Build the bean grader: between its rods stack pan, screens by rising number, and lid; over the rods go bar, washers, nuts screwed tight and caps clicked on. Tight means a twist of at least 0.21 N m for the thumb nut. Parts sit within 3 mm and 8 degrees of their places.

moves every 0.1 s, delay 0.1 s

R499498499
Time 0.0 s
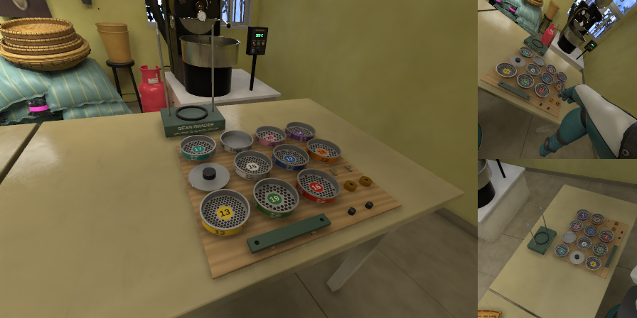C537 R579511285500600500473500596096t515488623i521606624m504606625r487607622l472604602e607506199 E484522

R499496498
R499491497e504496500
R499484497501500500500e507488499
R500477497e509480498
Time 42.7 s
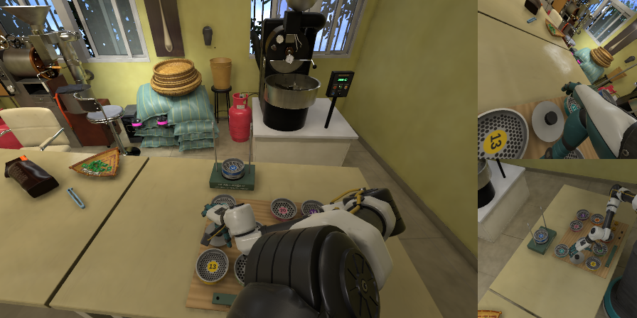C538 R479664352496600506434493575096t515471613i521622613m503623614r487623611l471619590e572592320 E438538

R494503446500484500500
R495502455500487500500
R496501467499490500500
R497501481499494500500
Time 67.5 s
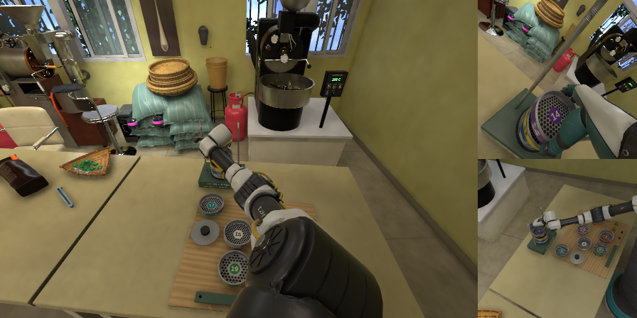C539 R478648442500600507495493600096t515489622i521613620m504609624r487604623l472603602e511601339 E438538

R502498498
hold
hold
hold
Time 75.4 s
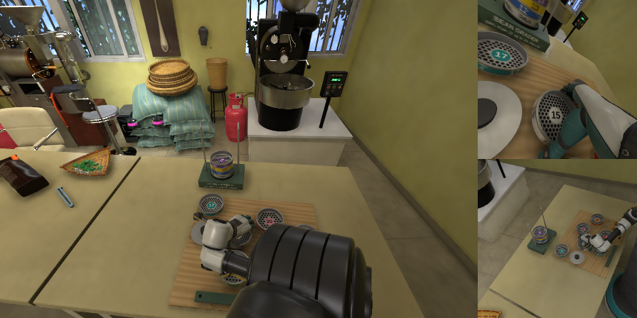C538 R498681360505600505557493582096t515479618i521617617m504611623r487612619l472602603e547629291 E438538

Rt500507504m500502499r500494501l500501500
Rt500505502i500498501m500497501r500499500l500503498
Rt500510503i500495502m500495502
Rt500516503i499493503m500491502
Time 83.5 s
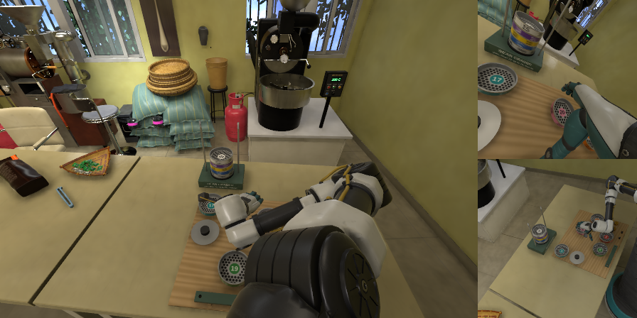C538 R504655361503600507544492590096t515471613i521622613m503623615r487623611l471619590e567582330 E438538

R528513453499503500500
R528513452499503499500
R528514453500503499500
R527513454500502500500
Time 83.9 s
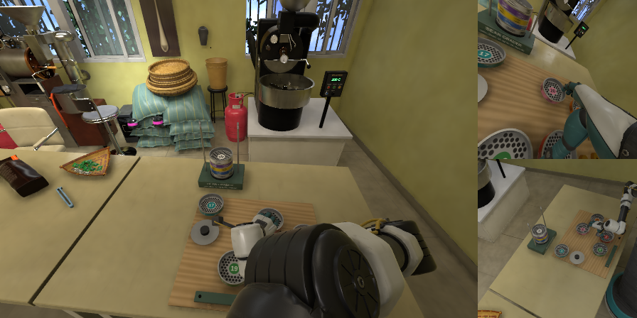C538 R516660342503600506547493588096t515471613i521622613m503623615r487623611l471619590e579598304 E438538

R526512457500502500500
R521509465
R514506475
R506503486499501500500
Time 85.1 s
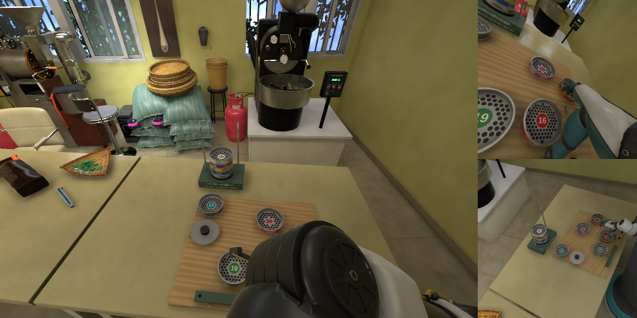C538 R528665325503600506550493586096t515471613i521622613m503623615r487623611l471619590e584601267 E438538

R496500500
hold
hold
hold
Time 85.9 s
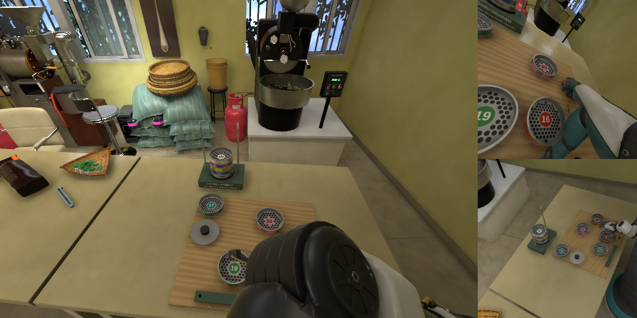C538 R527669325503600506550493586096t515471613i521622613m503623615r487623611l471619590e582604265 E438538

R499520500
R499518499
R499516499
R499514499
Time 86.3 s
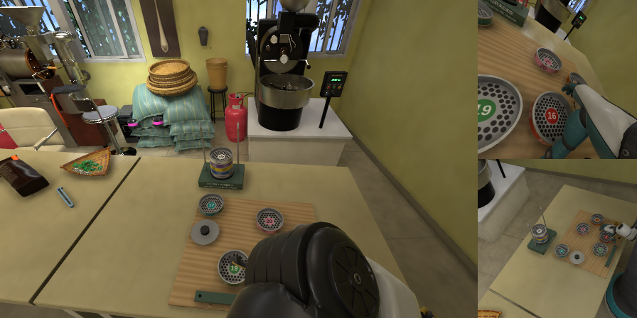C538 R527678325503600506550493586096t515471613i521622613m503623615r487623611l471619590e580607262 E438538

R499508499
R499503499
hold
hold
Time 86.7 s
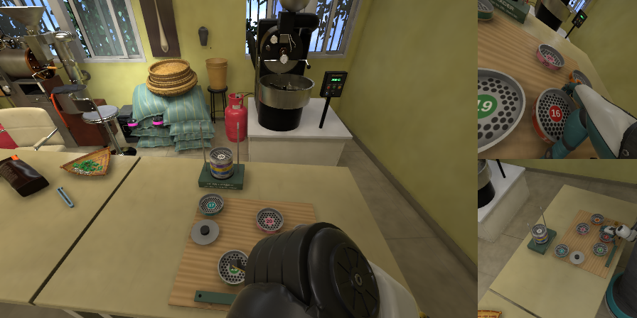C538 R527681325503600506550493586096t515471613i521622613m503623615r487623611l471619590e578609260 E438538

hold
hold
R499498500
R499498501
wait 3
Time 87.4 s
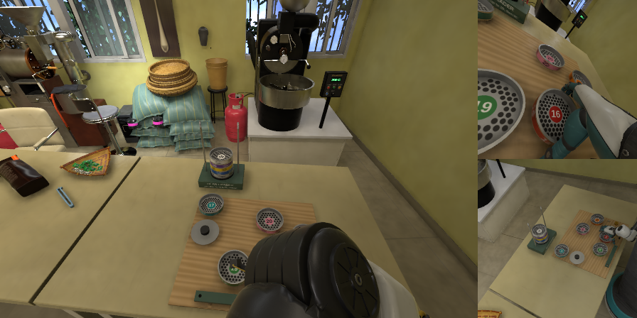C538 R527681325503600506550493586096t515471613i521622613m503623615r487623611l471619590e578608261 E438538

Rt500504503i500496503m501495504r500495504l501496504
Rt500505503
Ri500496503m500495504l500495504
Ri500496503m500494503r500495504l500495504
Rt500501501i500496503m500494504r500495503l500495504
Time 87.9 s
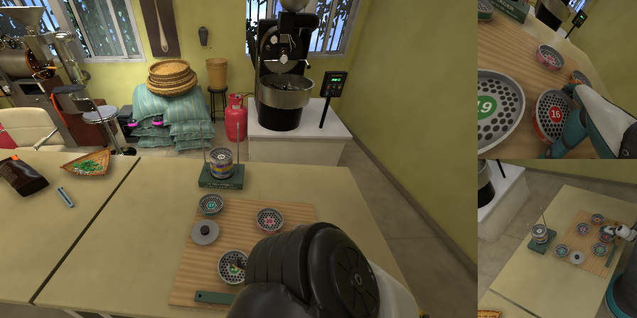C538 R527681325503600506550493586096t515475616i521618616m504618618r487619614l472615594e578608261 E438538

Rt500501501i500496503m500495503r500494503l500496504
Rt500503502i500501499m500495503r500494503l500495504
Rt500504503m500495503
Rt500504503m500495503r500496503l500492505
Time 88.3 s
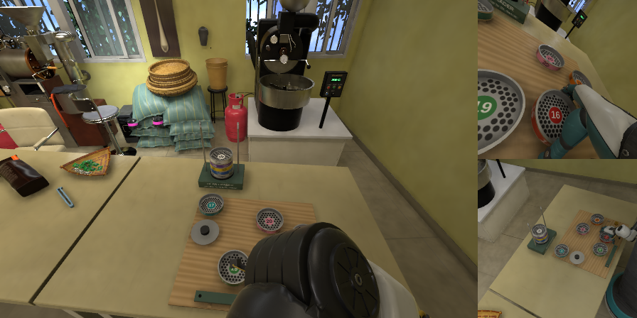C538 R527681325503600506550493586096t515477617i521616619m504612622r487612618l472609599e578608261 E438538

Rt500504502m500499500r500496502
Rt500508504m500501499r500495502l500496502
Rt500507502i500499500m500497500r500499500l500504498
Rt500511503i500496502m500494502
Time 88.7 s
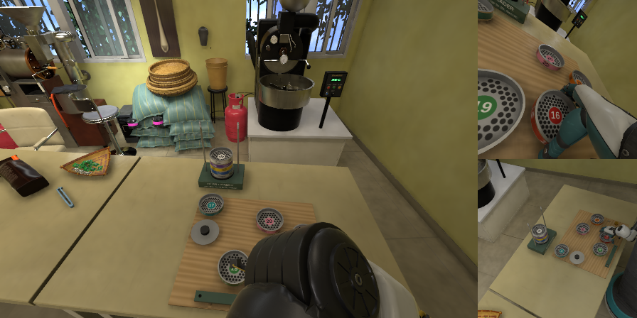C538 R527681325503600506550493586096t515482620i521618617m504610623r487607621l472600605e578608261 E438538

Rt500515503i500494503m500490502
Ri500494503m500491502
Rt500512503i500495502m500490502
Rm500489502r500500501
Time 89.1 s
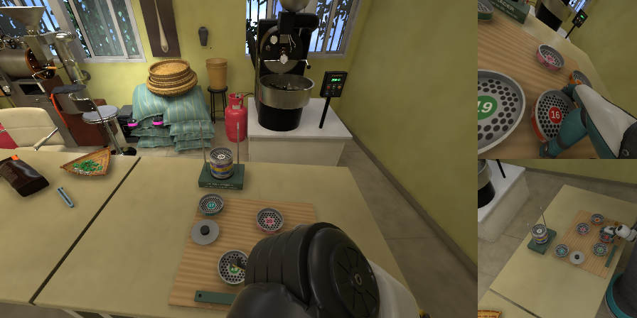C538 R527681325503600505550494586096t515488622i521614619m504610624r487608621l472604602e578608261 E438538

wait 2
R499490499
R499479500
R496465504
R491457509
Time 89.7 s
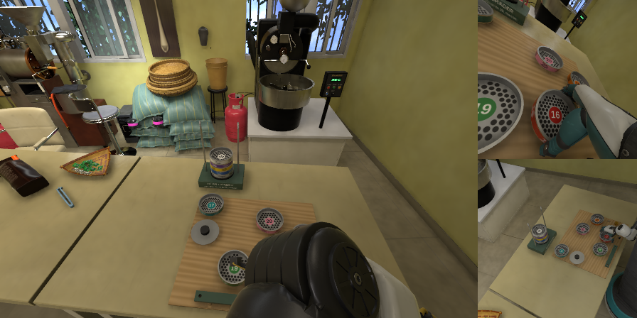C538 R528677325503600505550494586096t515488622i521613619m503610624r487608622l472604602e580607262 E438538

R482463521500498499500t499509502i499496502m501489502
R473474534500497499500
R466481542500496500500
R465484544500496500500
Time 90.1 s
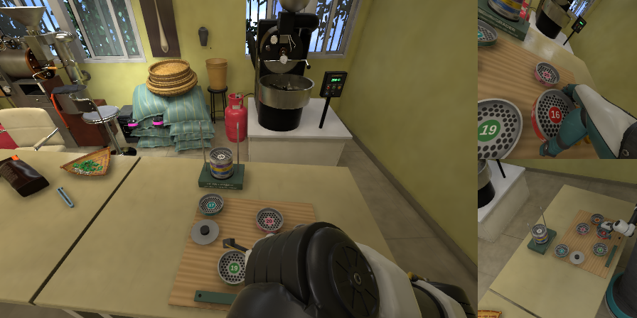C538 R522664334503600506548493587096t515488622i521614619m504610625r487608622l472604602e582604281 E438538

R466484544500496499500
R468484543501495499500
R469484543501495500500t498508502i500494502m501488502
R469484543500495500500
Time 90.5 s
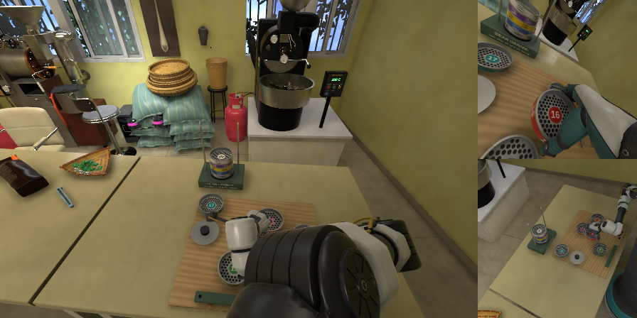C538 R509658351503600506543493590096t515488622i521614619m504610625r487608622l472604602e575599309 E438538

R469483545500495500500e472455559
R469483545500494500500e474467542
R471482546501493500500e479483525
R474482546501493500500e484507509
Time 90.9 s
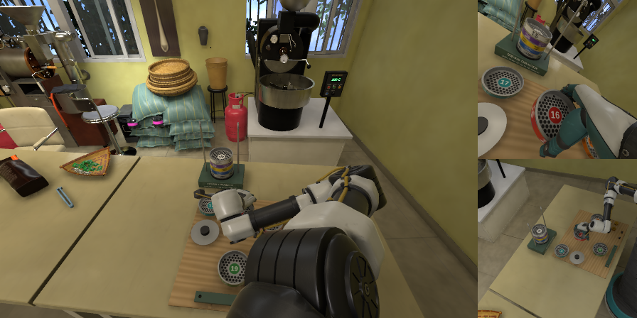C538 R498652369503600506536494593096t515487622i521613619m504609625r487608622l472604602e565583332 E438538

R476481546501493500500e484526499
R476481546500493500500
R476482548500492500500
R476482548501492500500
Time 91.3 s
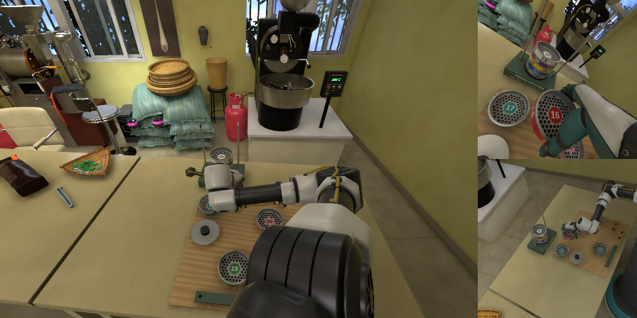C538 R488645387503600506527494596096t515487622i521613619m504609625r487608622l472604602e557590334 E438538

R478482548501493500500
R479481549501493500500
R482482550501493500500
R486483550502493500500
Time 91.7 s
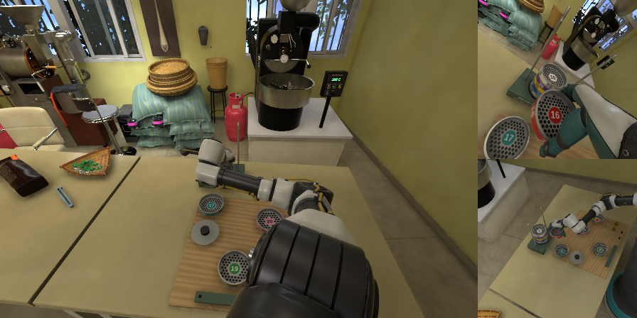C538 R480638407502600505518494598096t515487622i521613619m504609625r487608622l472604602e542602334 E438538

R494486551502494500500
R501489552501496500500
R505494550501498500500
R504499544
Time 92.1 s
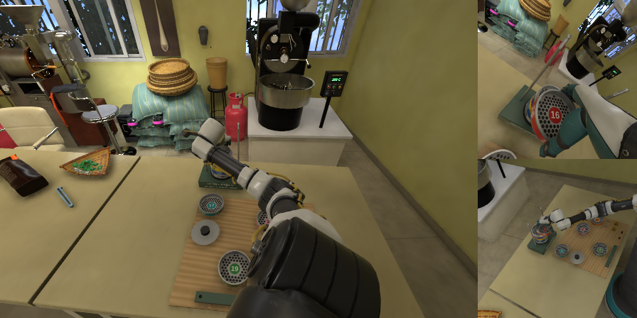C539 R477633429501600506510494599096t515487622i521613619m504609625r487608622l472604602e525602338 E438538

R502507529
R500513513
R500510502
R500504498
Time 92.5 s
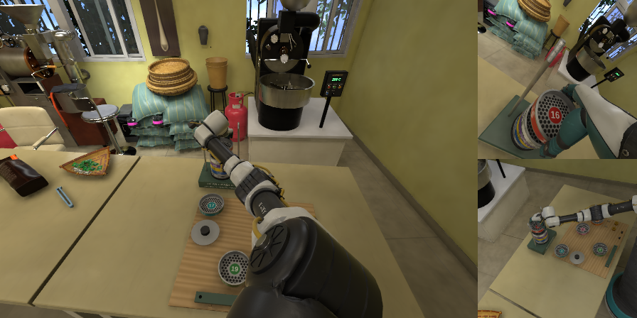C539 R479635442500600506509494599096t515487622i521613619m504609625r487608622l472604602e511598341 E438538

hold
hold
hold
hold
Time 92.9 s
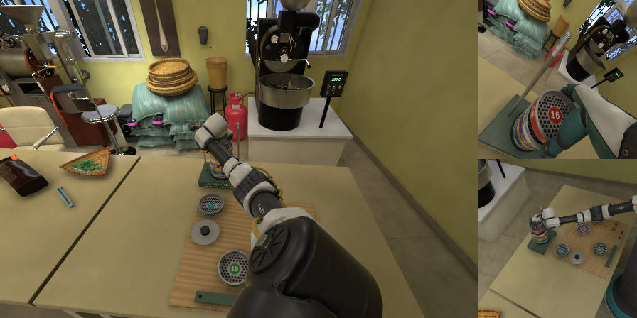C539 R479636442501600507509493599096t515487622i521613619m504609625r487608622l472604602e511599341 E438538

hold
R501497496
hold
hold
hold
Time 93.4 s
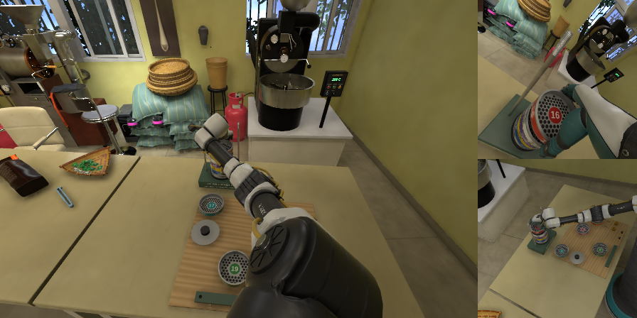C539 R479636442501600507509493599096t515487622i521613619m504609625r487608622l472604602e511599341 E438538

R501502498t500509502i498495502m501488502
R500507497
R500510496
R500508497
R501507498
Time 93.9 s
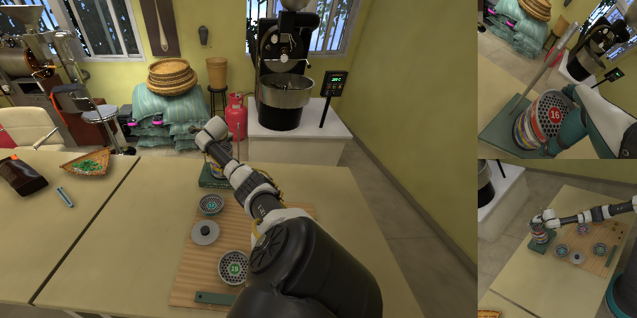C539 R479639442501600507509493599096t516488622i521613619m504609625r487608622l472604602e511600340 E438538

R500506498
hold
hold
hold
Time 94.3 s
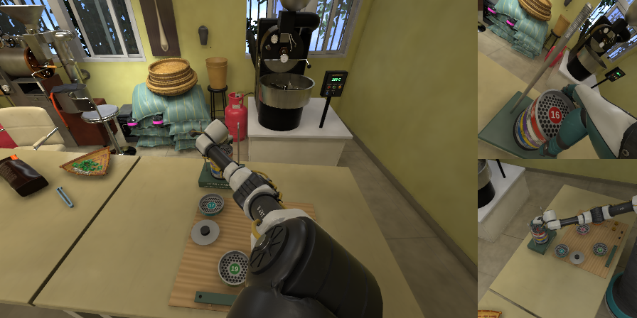C539 R479642442501600507509493599096t516488622i521613619m504609625r487608622l472604602e511601340 E438538

Rt499504501i500497501m501493501
Rt500499500i500499500m500499500
Rt500498499i500502499m500502499r500502499l500502499
R500497498t500495498i500504497m500504498r500505497l500504497
R500490498t500492496i500512491m500509493r500510493l500512490
R500480496t500485491i500514489m500514489r500514490
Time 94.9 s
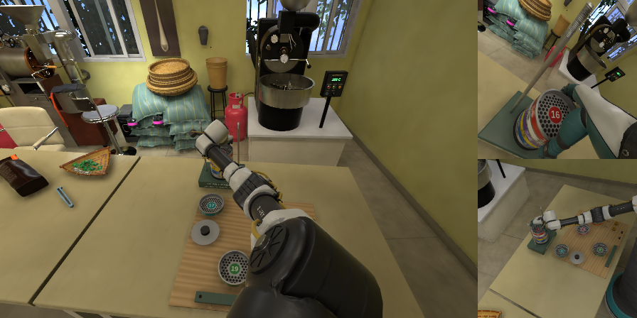C539 R479642442501600507509493599096t516485621i521616618m504612624r487610621l472606601e511601340 E438538

R497470488500501500500t502488493i500508495m500510492
R493467478500503500500t500493495i500499502m500504496
R488474465500506500500t499499498i500494505
R484483454500509500500l499504497
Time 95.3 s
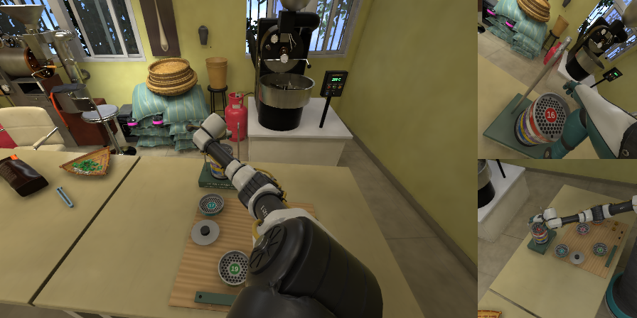C539 R477633438501600507511493599096t517471614i521627610m504624615r487623611l473614595e515601340 E438538

R482492449500510500500
R483496447499510500500l499504496
R485504449499511500500l499503497
R486513451499512500500
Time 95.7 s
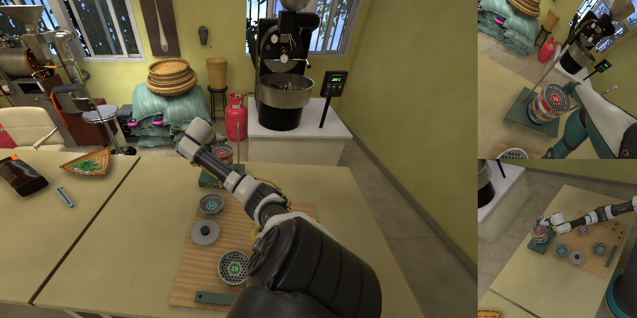C538 R471629419502600508523492597096t513473614i521622613m504623615r487623611l472617592e518607335 E438538

R490528459499513500500t502498499
R495540469499512500500
R500548477499512499500
R502549481499511499500
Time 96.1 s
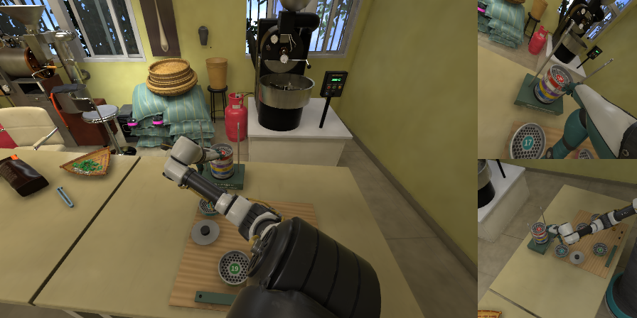C538 R467636405502600507537493592096t514472613i521622613m504623615r487624611l471619590e514617326 E438538

R503547483500511500500
R503544484500510500500
R503534486500508500500
R501523490500506500500
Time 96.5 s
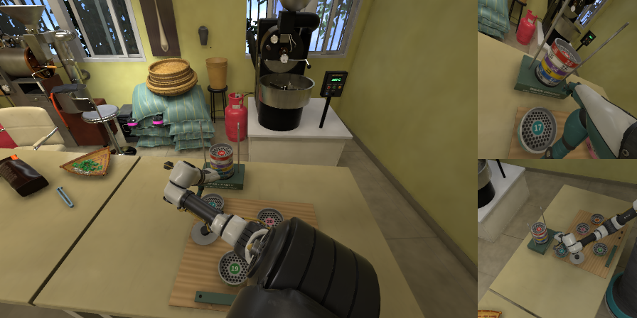C538 R468656398504600506551493586096t515471613i521622613m504623615r487624611l471619590e511624317 E438538

R501511495
R500503498
R500499499
hold
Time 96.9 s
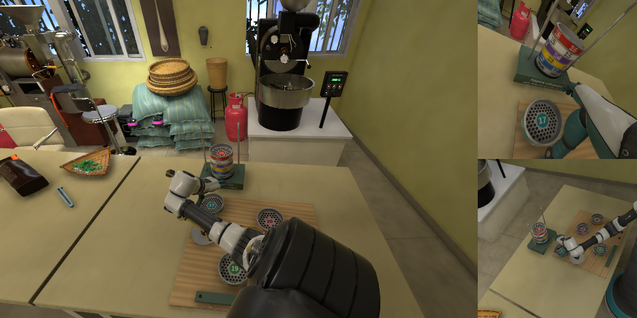C538 R469665395504600505557493582096t515471613i521622613m504623615r487624611l471619590e510625314 E438538

hold
R500505499
R500513499
R500519499
R499520499
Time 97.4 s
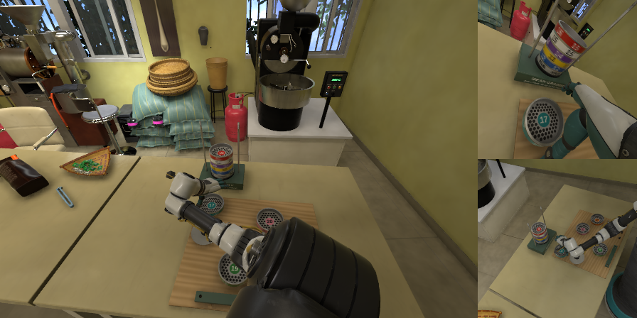C538 R469668395505600505557493582096t515471613i521622613m504623615r487624611l471619590e509626313 E438538

R499520499
R500518499
R500516499
R500514499
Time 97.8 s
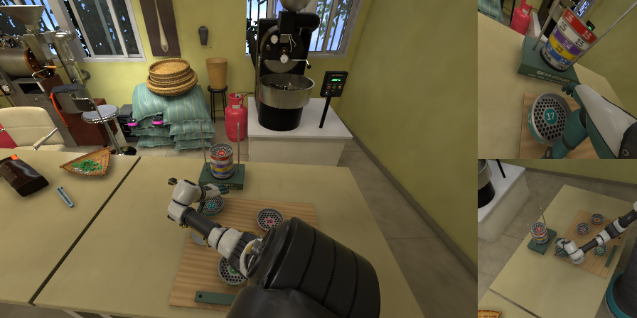C538 R468676395505600505557493582096t515471613i521622613m504623615r487624611l471619590e507627312 E438538

R500508499
hold
hold
hold
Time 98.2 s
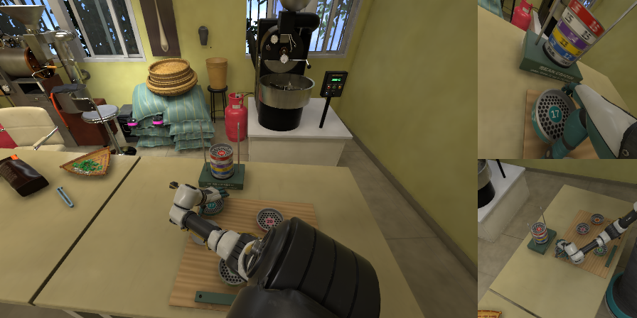C538 R468681395504600505557493582096t515471613i521622613m504623615r487624611l471619590e506627311 E438538

hold
Rt500504503i500496504m500495504r500495504l501496504
hold
R500498499500501500500i500495504m500495504r500495504l501496504
Rt500503501i500492504m500495503r500494504l500495504
Rt500502501i500492504m500495503r500494504l500495504
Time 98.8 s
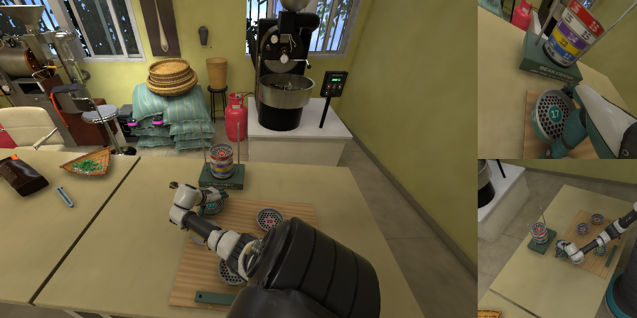C538 R468681395504600505557493582096t515474615i521618617m504618618r487619615l472616594e506627311 E438538

Rt500502501i500498501m500495503r500494503l500495504
Rt500503502m500495503r500494503l500495504
Rt500504503m500495503r500495503l500495504
Rt500504503m500495503r500496503
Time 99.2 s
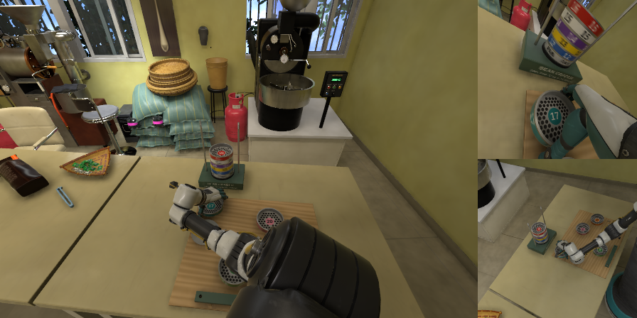C538 R468681395504600505558493581096t515477617i521613620m504613622r487613618l472610598e506627311 E438538

Rt500504502m500495502r500496502l500494504
Rt500507504m500499500r500494501l500495503
Rr500494500
Rt500506501i500497501m500498500r500501500l500501499
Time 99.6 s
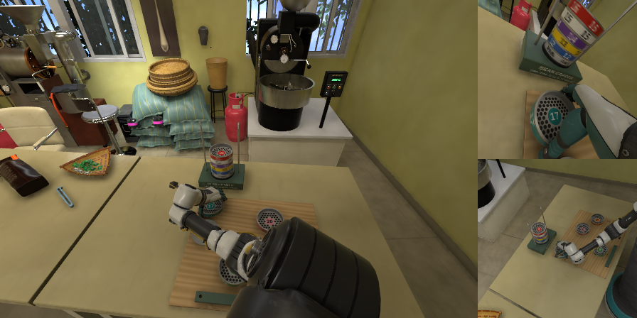C538 R468681395504600505558493581096t515481620i521615619m504608624r488607622l472604602e506627311 E438538

Rt500511502i500494502m500493501r500502500l500502499
Rt500515503i500492503m501491502
Rt500511503m501491502r500498501
hold
hold
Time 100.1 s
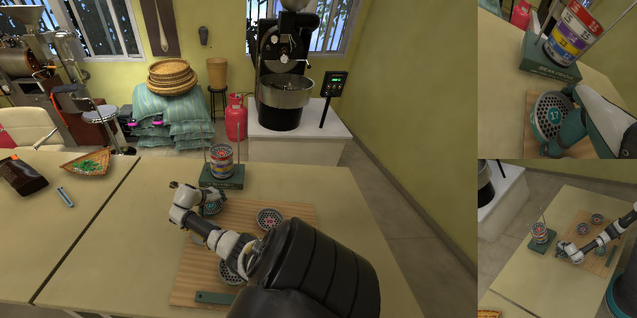C538 R468680395504600505558493581096t515487622i521611620m504609624r488605622l472604602e506627311 E438538

hold
R500499499t499510502
hold
R500500500
Rm500489502
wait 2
R500489499
R500477499
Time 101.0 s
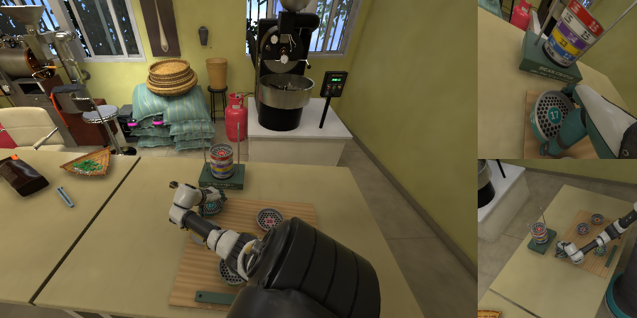C538 R468680395504600505558493581096t515489622i521612620m503609625r487605622l472604602e506627312 E438538

R501461501501499500500
R502450503500497500500
R504443509500493500500t498507501i499494502r500499500
R506442514500489500500
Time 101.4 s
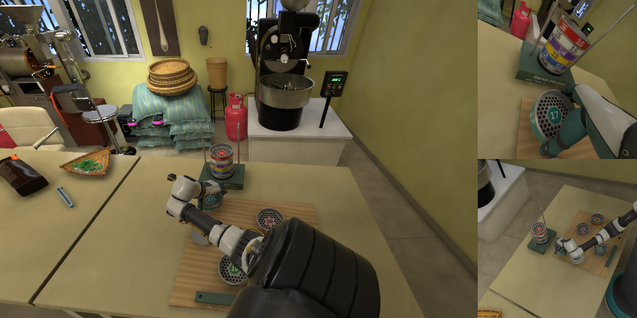C538 R469668396504600506556493582096t515489622i521612620m503609625r487605622l472604602e510626314 E438538

R508444517500486500500
R508444518500484500500
R507446521500483500500
R507448526500483500500
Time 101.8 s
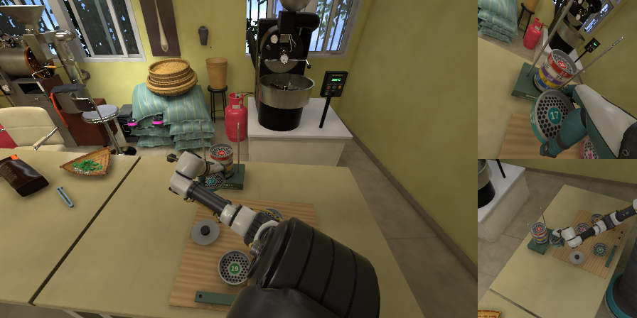C538 R471646402503600506541493591096t515489622i521612620m503609625r487604622l472604602e519619324 E438538

R509458535500484500500
R511468544500485500500
R512480551500488500500
R512486555501490500500
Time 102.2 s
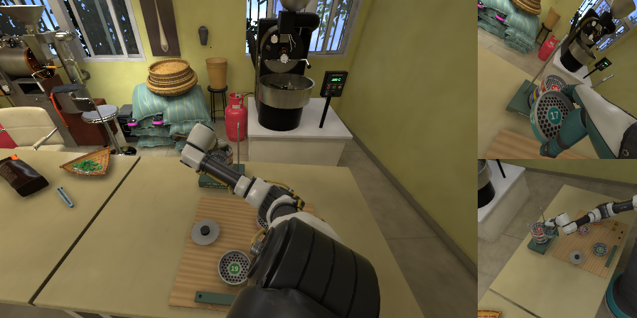C538 R475630416502600506519493598096t515489622i521611620m503609625r487604622l472604602e527605336 E438538

R510492553501494500500
R507498548501497500500
R503507532
R501513515
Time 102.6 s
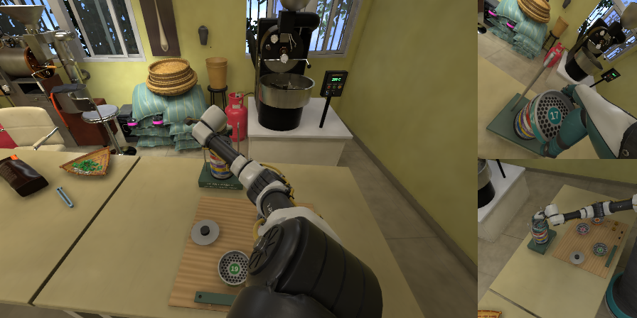C539 R479626435501600506510494599096t515489622i521611620m503608625r487604622l472604602e517598342 E438538

R500510503
R501504499
hold
hold
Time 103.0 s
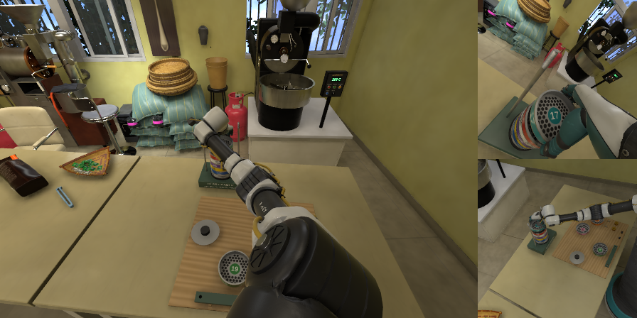C539 R479630442501600507509493599096t515489622i521611620m503608625r487604622l472604602e513597342 E438538

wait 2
Ri500495502m502490501r500498500
R500497497
hold
Rr500501500
